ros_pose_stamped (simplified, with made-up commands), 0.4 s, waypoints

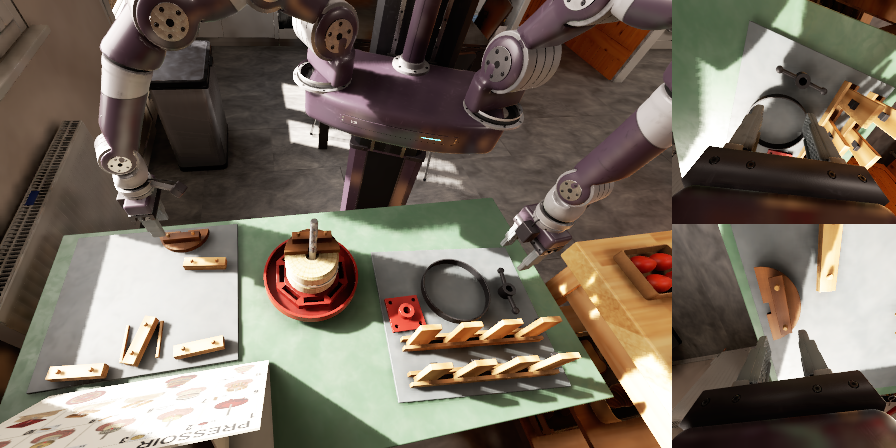R 358 -511 91, 0 1 -100, 92 38 0, 40. L 256 329 162, 0 0 -100, 88 48 0, 56. Base. Camera 744 -41 760, -60 -6 -80, -22 97 9
right_pose: {position: {x: 0.3585, y: -0.5112, z: 0.0906}, orientation: {x: -0.556, y: -0.831, z: -0.004, w: 0.004}}
right_gripper: {position: 0.0402}
left_pose: {position: {x: 0.2563, y: 0.3287, z: 0.1617}, orientation: {x: -0.512, y: -0.859, z: -0.001, w: 0.001}}
left_gripper: {position: 0.0560}
base: {forward: 0.0000, left: 0.0000, turn_left: 0.000}

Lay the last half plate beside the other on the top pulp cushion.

right_pose: {position: {x: 0.3630, y: -0.5130, z: 0.0384}, orientation: {x: -0.552, y: -0.834, z: -0.002, w: -0.003}}
left_pose: {position: {x: 0.2561, y: 0.3290, z: 0.1616}, orientation: {x: -0.512, y: -0.859, z: 0.000, w: 0.001}}
